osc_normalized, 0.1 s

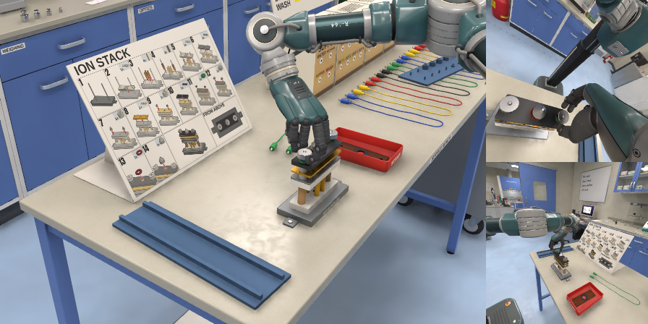R 455 -322 145, 2 1 -100, -89 46 -1, 30, tips 14 24 125, 24 69 125, 6 69 125, -10 40 64, -21 40 56. Base. Camera 167 528 636, 38 -78 -50, -90 -44 0

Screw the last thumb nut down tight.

[-0.002, -0.004, -0.002, -0.008, 0.000, 0.354, 0.38, 0.000, 0.000, 0.000, 0.000, 0.000, 0.000, 0.000, 0.000, 0.000, 0.001, -0.001, 0.009, 0.000, 0.000, 0.000, 0.000, 0.000, 0.000]
